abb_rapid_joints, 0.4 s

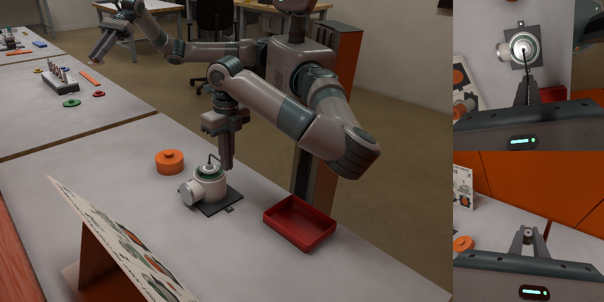R joints 83 28 -41 88 -110 79 8, 793 -102 328, 62 56 -56, 67 -74 0, 22. L joints 88 73 -62 117 -77 114 -19, 457 445 154, -2 0 -100, -91 -42 1, 4. Torso joints 607. Base. Camera 666 1175 665, -23 -82 -52, -96 27 0
T_ROB_R: MoveAbsJ [83.3,28.0,-41.4,88.1,-109.7,79.1,7.8], vmax, fine, tool0;
T_ROB_R: g_MoveTo 21.6;
T_ROB_L: MoveAbsJ [88.4,73.4,-62.0,116.7,-77.2,114.1,-19.1], vmax, fine, tool0;
T_ROB_L: g_MoveTo 3.9;
Set_torso [606.9];
Set_base [0.0,0.0,0.0];

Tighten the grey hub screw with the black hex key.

T_ROB_R: MoveAbsJ [83.4,27.9,-41.4,87.9,-109.7,79.1,7.7], vmax, fine, tool0;
T_ROB_R: g_MoveTo 0.0;
T_ROB_L: MoveAbsJ [92.1,71.9,-67.2,111.5,-79.7,112.4,-45.3], vmax, fine, tool0;
T_ROB_L: g_MoveTo 0.5;
Set_torso [605.4];
Set_base [0.1,-0.1,0.0];
